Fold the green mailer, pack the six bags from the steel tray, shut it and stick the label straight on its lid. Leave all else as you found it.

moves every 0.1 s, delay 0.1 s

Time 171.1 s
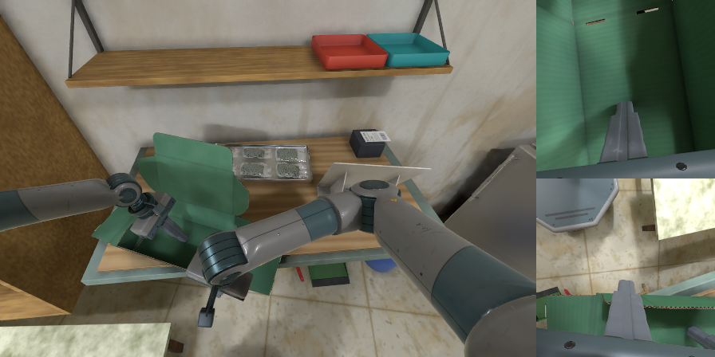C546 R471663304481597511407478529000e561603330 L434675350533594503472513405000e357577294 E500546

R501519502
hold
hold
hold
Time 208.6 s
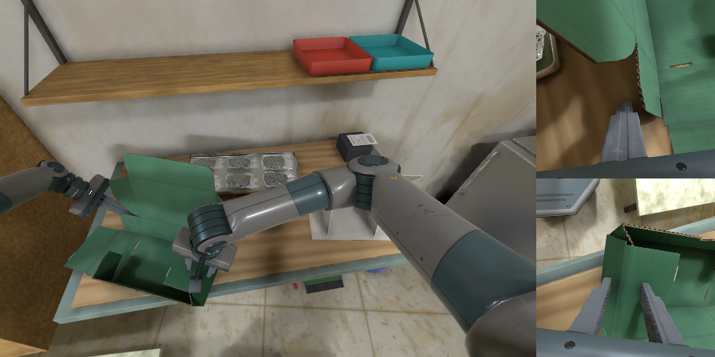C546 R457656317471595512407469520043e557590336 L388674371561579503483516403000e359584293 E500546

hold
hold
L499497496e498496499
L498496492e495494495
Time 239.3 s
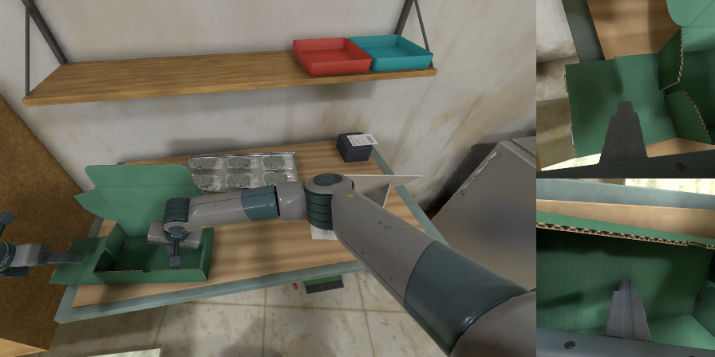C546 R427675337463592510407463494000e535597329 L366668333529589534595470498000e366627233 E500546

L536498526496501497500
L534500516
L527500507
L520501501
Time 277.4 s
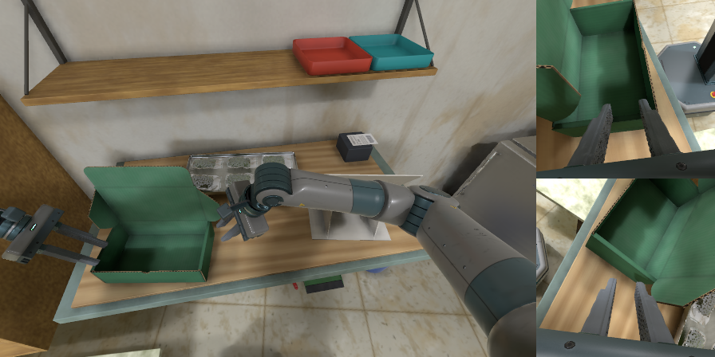C546 R474642339450586511466469589032e591604326 L388653326565576502503501400040e344592240 E500546

R515491532483516504500
R507492538484515503500
R500493540484514503503
R489494535485513504500
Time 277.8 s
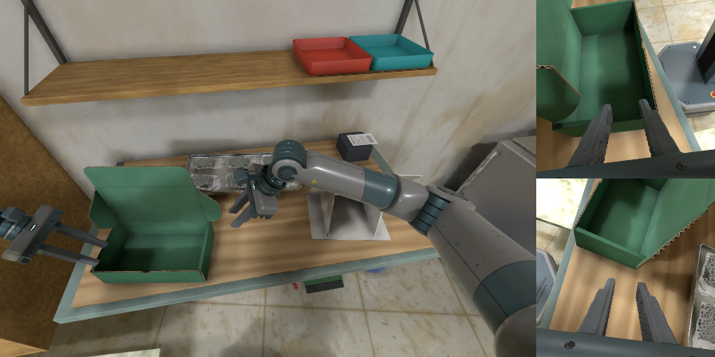C546 R478639350448585503483486598035e592602326 L388653326565576502503501400040e343592240 E500546

R481496528486511504500
R478497517490508504500
R481498508493505503500
R488499502
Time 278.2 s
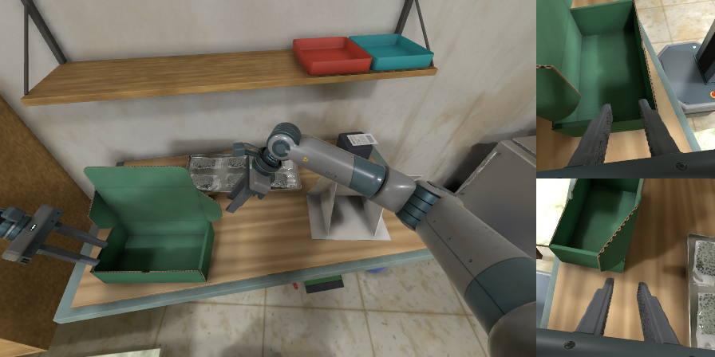C546 R473638359444583496495502600035e585602328 L388653326565576502503501400040e344592240 E500546

hold
hold
hold
R498499497500500501500
R496499494500500502504
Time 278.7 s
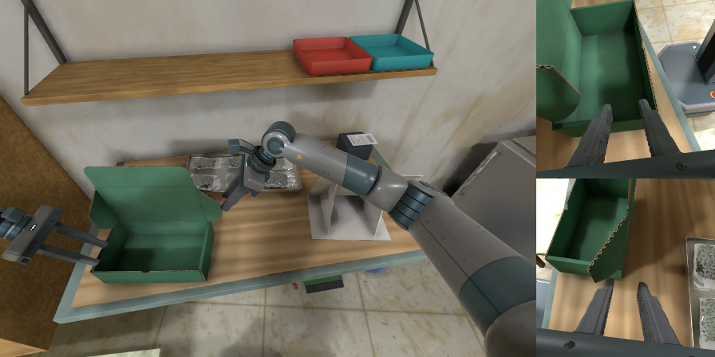C546 R470638359443582495497503600035e584602328 L388653326565576502503501400040e344592240 E500546

R493500491500500503500
R492500490500500504500
R486500491500500506500
R480500492500500509511
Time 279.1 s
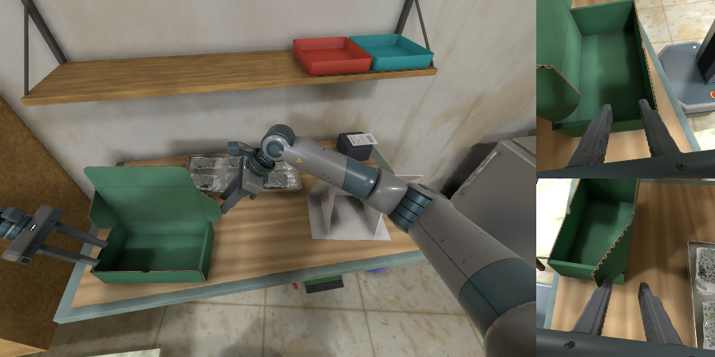C546 R468638357440580495497504600039e584605327 L388653326565576502503501400040e344592240 E500546

R475501493500500510500
R473501492500501510510
R472500489500501510500
R471500486500501511500
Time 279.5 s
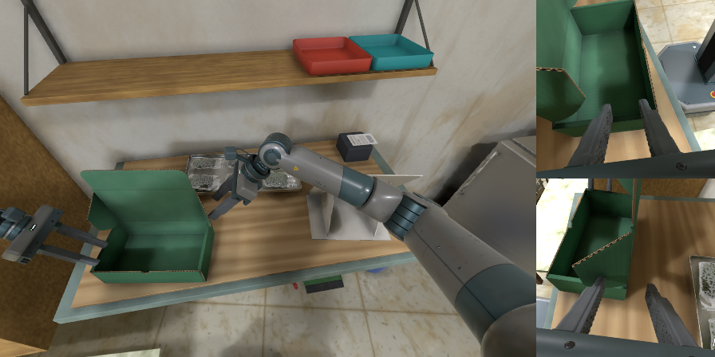C546 R461638355433574495496503600060e582608325 L388653326565576502503501400040e343592240 E500546

R472500488500500511500
R474500493500500511497
R475500499500500509500
R476501502500501508497
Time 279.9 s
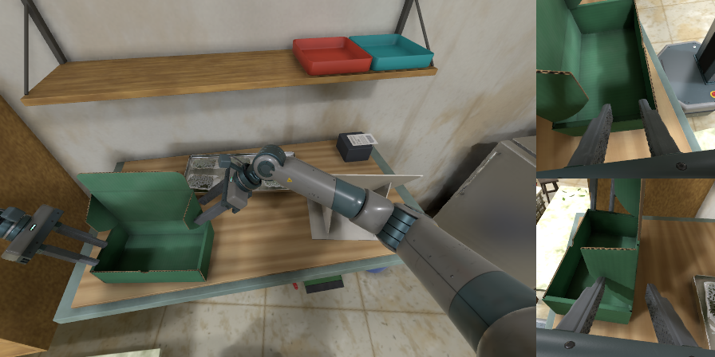C546 R451638351424564495496503600057e577616321 L388653326565576502503501400040e344591240 E500546

R479500505500501507497
R482500507500501506500
R485499507500501505497
R489500508500501504500
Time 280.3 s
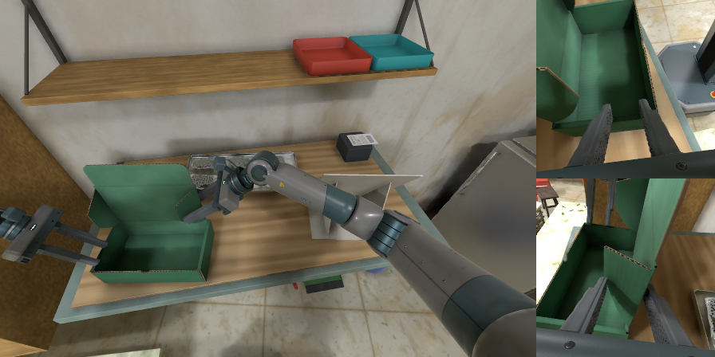C546 R445639352419559495496503600054e574618320 L388653326565576502503501400040e344592240 E500546

R492500507500500503497
R494500506
R497499504501500501497
hold
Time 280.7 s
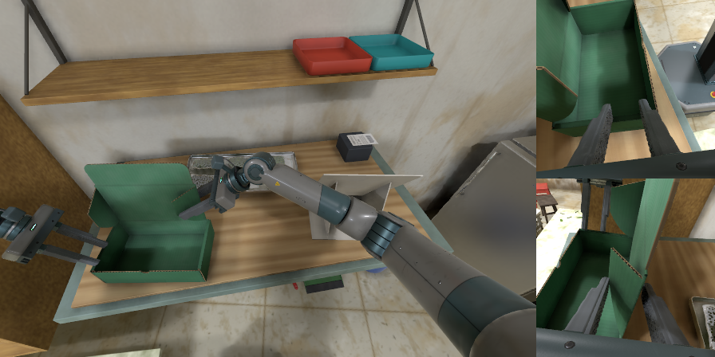C546 R441639355417556495496503600048e571618320 L388653326565576502503501400040e344592240 E500546

R500499500500501500497
hold
R500500500500500500497
hold
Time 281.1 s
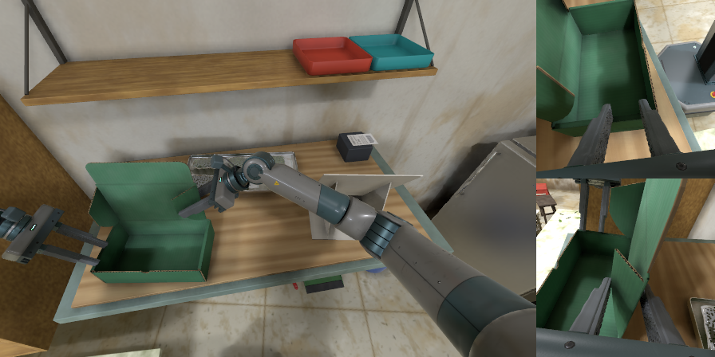C546 R441639355417556495496503600042e570618320 L388653326565576502503501400040e344592240 E500546

R500499500500500500497
hold
R500499499500500500497
hold
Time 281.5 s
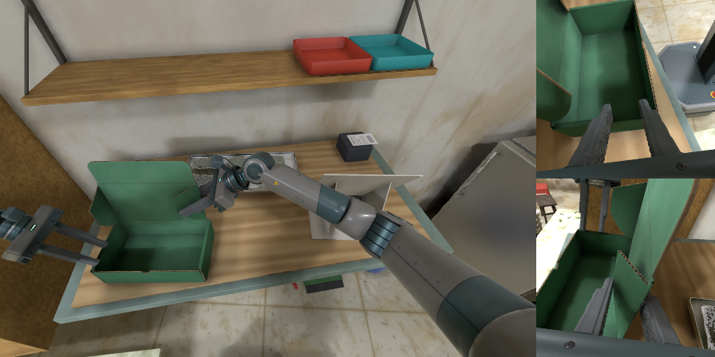C546 R441639355417556495496503600037e570618320 L388653326565576502503501400040e344592240 E500546

R501500499500500500497
hold
R501500500500500500497
hold
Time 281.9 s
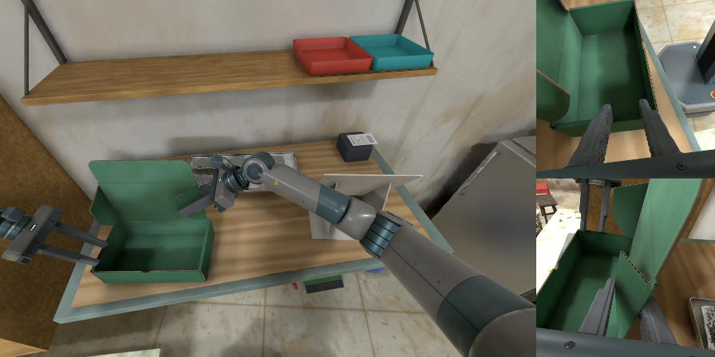C546 R441639355417556495496503600028e570618320 L388653326565576502503501400040e344592240 E500546

R500499500500500500497
hold
R500499500500501500497
hold
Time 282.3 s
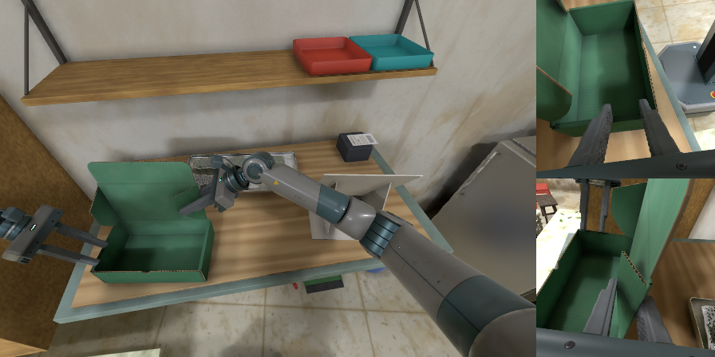C546 R441639355417556495496503600025e570618320 L388653326565576502503501400040e344592240 E500546

R501499499500500500497
hold
R501499499500500500497
hold
